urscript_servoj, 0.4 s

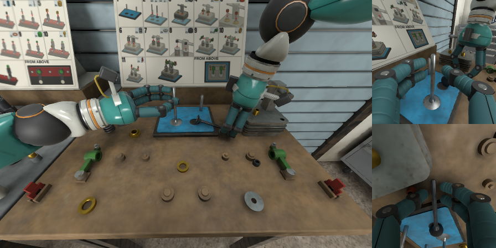R joints 81 51 -88 99 83 -60 -95, 454 -116 22, 5 16 -99, -95 32 0, 18, tips 0 -18 146, 12 17 147, -12 17 147. L joints 22 39 -35 102 121 -19 8, 477 41 100, 51 -86 -5, -86 -51 -2, 24, tips 0 21 146, 12 -20 147, -12 -20 147. Torso joints 484. Base. Head 0 40. Camera 193 0 250, 77 0 -64, 0 -100 0
servoj([1.4166, 0.8856, -1.5367, 1.7341, 1.4514, -1.0464, -1.6540]) # right
rq_move(218) # right
set_thumb([0.000, -0.018, 0.146]) # right
set_index([0.012, 0.017, 0.147]) # right
set_middle([-0.012, 0.017, 0.147]) # right
servoj([0.3922, 0.6803, -0.6062, 1.7750, 2.1132, -0.3289, 0.1313]) # left
rq_move(207) # left
set_thumb([0.000, 0.021, 0.146]) # left
set_index([0.012, -0.020, 0.147]) # left
set_middle([-0.012, -0.020, 0.147]) # left
set_torso([0.484])
set_base([0.000, 0.000, 0.0000])
set_head([-0.0007, 0.6964])

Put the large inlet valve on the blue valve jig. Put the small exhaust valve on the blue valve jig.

servoj([1.4138, 0.8823, -1.5379, 1.7300, 1.4505, -1.0445, -1.6556]) # right
rq_move(238) # right
set_thumb([0.000, -0.013, 0.146]) # right
set_index([0.012, 0.011, 0.147]) # right
set_middle([-0.012, 0.011, 0.147]) # right
servoj([0.3224, 0.6103, -0.4792, 1.7941, 1.8721, -0.4474, 0.2767]) # left
rq_move(205) # left
set_index([0.012, -0.021, 0.147]) # left
set_middle([-0.012, -0.021, 0.147]) # left
set_base([0.000, 0.000, -0.0001])
